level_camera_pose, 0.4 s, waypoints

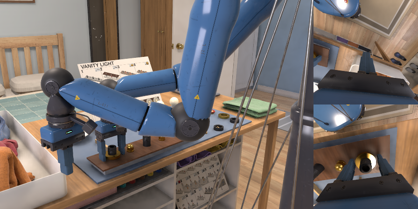R -152 472 917, 1 100 0, -77 0 -64, 66. L -230 390 674, 0 100 0, -61 0 -79, 0. Base. Camera 1319, 0 31 95, 100 0 0
R462618479501600500423500436066 L442597419500600500439500421000 B500500500

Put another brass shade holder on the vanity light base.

R463605480500600500423500436070
